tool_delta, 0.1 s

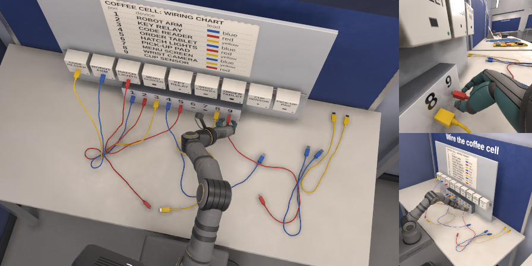R 104 1704 717, 16 64 75, 98 0 -20, 12, tips 13 22 104, 13 56 105, 5 36 63. Base. Camera 1755, 0 93 37, 100 0 0

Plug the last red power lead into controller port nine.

R500501499500500500494t500504500i500496500m500500500 B500500500
